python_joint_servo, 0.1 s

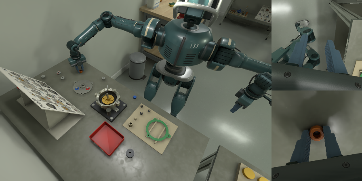R joints 71 96 -92 79 -84 70 -82, 304 -646 17, 0 -1 -100, -90 43 -1, 24. L joints 119 99 -101 136 -80 106 -76, 262 375 181, -1 0 -100, 91 -41 -1, 32. Torso joints 407. Base. Camera 859 45 777, -59 -23 -77, -44 90 6
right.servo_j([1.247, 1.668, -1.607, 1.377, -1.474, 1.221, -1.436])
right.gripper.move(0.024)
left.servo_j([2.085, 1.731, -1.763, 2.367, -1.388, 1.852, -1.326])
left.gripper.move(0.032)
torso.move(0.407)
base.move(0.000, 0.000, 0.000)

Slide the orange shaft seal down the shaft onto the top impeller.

right.servo_j([1.261, 1.684, -1.578, 1.402, -1.488, 1.261, -1.440])
right.gripper.move(0.000)
left.servo_j([2.085, 1.733, -1.762, 2.367, -1.389, 1.852, -1.328])
